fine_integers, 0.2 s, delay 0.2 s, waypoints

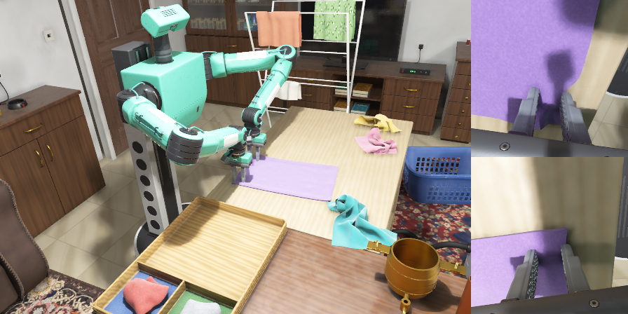R 419 -80 796, 0 0 -100, -100 -9 0, 28. L 404 99 796, 0 0 -100, -100 -9 0, 25. Base. Camera 1065 -1219 1668, -43 75 -51, 88 46 -7
41855,-7973,79555,23198,-21169,-26,2780,40362,9909,79553,-23203,21140,39,2504,0,0,0

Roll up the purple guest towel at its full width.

42687,-7969,79307,23197,-21193,3,874,41195,10063,79389,-23166,21171,56,969,-24,-10,-4
